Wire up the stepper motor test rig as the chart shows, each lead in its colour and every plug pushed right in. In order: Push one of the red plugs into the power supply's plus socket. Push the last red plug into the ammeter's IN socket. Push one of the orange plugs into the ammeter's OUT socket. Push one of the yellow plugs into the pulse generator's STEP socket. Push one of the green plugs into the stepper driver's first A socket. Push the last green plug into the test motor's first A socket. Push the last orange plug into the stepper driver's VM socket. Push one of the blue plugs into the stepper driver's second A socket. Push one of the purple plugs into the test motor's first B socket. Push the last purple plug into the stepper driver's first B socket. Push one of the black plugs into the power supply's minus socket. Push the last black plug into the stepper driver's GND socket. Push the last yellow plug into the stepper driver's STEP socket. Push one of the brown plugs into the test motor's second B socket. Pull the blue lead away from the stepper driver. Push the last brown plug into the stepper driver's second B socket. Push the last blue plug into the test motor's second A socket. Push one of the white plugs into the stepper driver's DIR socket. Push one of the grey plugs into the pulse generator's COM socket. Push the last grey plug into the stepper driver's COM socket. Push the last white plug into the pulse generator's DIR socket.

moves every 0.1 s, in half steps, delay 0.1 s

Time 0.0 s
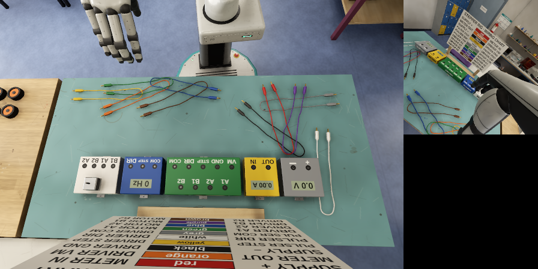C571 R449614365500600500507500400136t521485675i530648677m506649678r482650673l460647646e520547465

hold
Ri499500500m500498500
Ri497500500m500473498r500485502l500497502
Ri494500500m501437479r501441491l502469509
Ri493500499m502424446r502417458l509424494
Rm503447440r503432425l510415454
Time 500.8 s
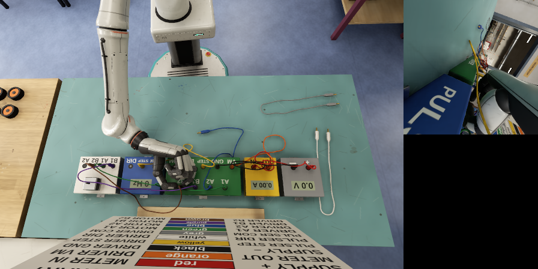C571 R476676262526527407596499527002t524550654i525584657m509561605r486557594l470555584e444590392

R499484504l500501501
R499484504
R500488502
R500494502
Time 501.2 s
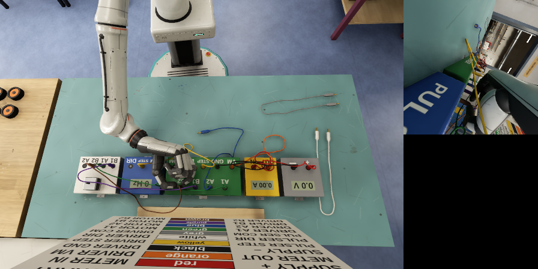C571 R476673262526527407596499527002t524550654i525584657m509561605r486557594l470556585e444588393

hold
hold
R499498508
R496496513
R494494521
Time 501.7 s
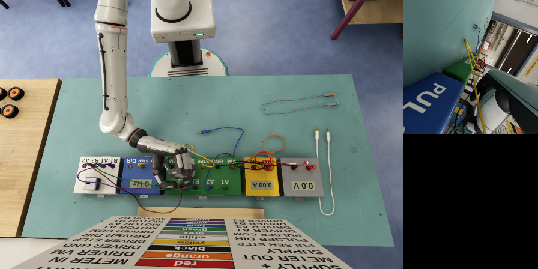C571 R475673263526527408596499527002t524550654i525584657m509561605r486557594l470556585e444588393

R493492529
R490488537
R489480541t500498500i500501499
R493466541502496500500
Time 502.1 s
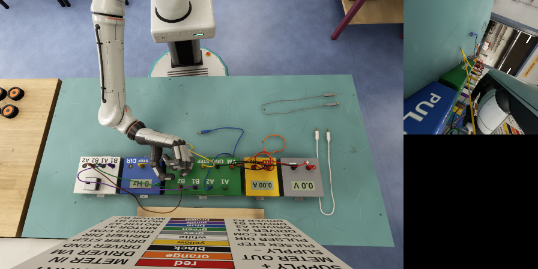C571 R473670271526527407596499527002t524550654i525584657m509561605r486557594l470556585e443582398

R497456542502490498500i500501500
R503456543506482499500
R507462544508476501500
R509468542510472504500
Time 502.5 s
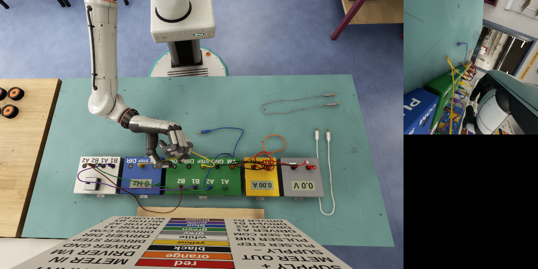C571 R474662280537530412593498538004t524548654i525586657m509562605r486557594l470556585e442576403

R508474538512470504500
R507482532511472506500
R509488528511472508500
R512492526511474510500
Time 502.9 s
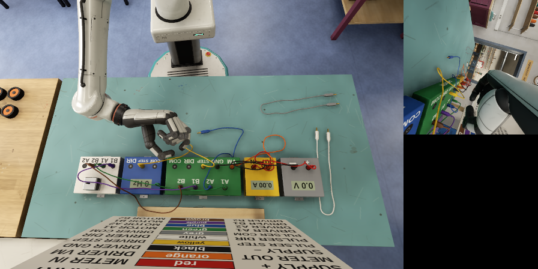C571 R477658289552539424583498556004t524548654i525586657m509562605r486557594l470556585e441576403

R512494526510474512500
R512496524510474514500
R513498520510476516500
R513500518509478518500
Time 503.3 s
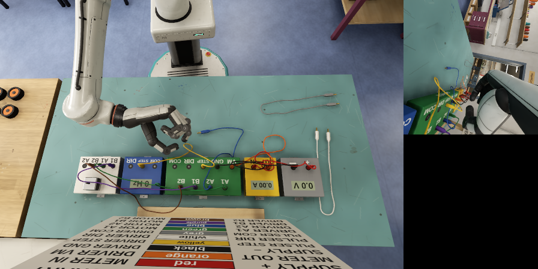C571 R480658294561550438571502571004t524548654i525586657m509562605r486557594l470556585e443579400

R511500518509478518500
R511502518509478518500
R513504518509480520500
R513502516509480520500
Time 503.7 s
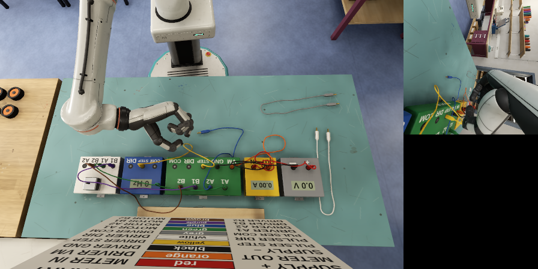C571 R483660299562563452558506582004t524548654i525586657m509562605r486557594l470556585e446581398

R514500514509480520500
R512504514507482521500
R513504516506482523500
R513502516508482524500
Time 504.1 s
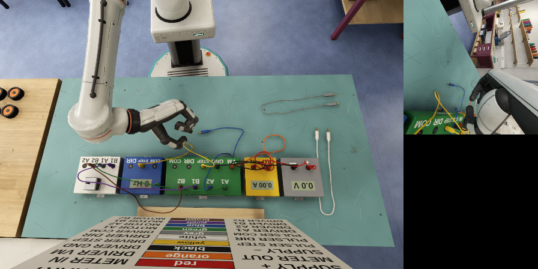C571 R485662303556575465544509590004t524548654i525586657m509562605r486557594l470556585e450584395

R514504514506484523500
R514506514506484523500
R514506514506486523500
R514508514506486525500
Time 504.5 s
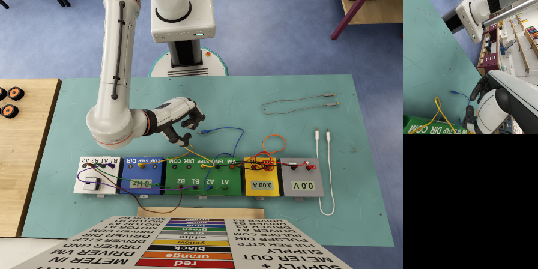C571 R487664306546586475530511595004t524548654i525586657m509562605r486557594l470556585e456587392

R514508514506486525500
R514508514506486525500
R514510514506486525500
R514512513504486525500
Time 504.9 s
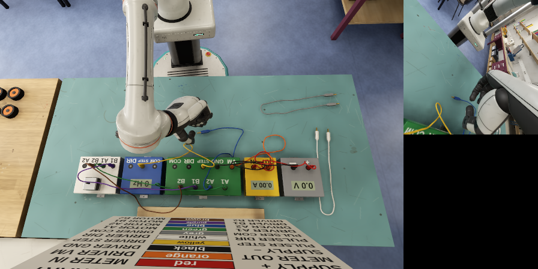C571 R489666310530594484517512598004t524548654i525586657m509562605r486557594l470556585e463590390

R514514513504486525500
R514516514504488525500
R514516513504488527500
R514516513504488527500
